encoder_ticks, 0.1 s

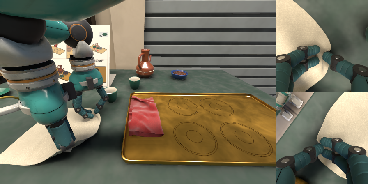R joints 101 5 -94 77 92 -68 48, 362 158 39, 2 2 -100, 72 69 3, 0, tips 0 -6 143, 12 5 145, -12 6 145. L joints 77 44 -77 85 -100 78 4, 495 148 14, -2 2 -100, 60 -80 -2, 4, tips 0 10 142, 12 -12 144, -12 -12 144. Torso joints 481. Base. Head 0 30. Camera 199 0 260, 87 0 -50, 0 -100 0
3195,2107,984,2925,3091,1271,2598,0,0,-6,143,12,5,145,-12,6,145,2926,2548,1172,3010,916,2937,2089,4,0,10,142,12,-12,144,-12,-12,144,481,0,0,2048,2048,2388

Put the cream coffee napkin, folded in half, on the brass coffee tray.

3195,2108,984,2925,3091,1271,2598,0,0,-1,141,12,2,143,-12,2,143,2926,2551,1172,3013,915,2937,2090,0,0,6,141,12,-9,144,-12,-9,144,481,0,0,2048,2048,2387
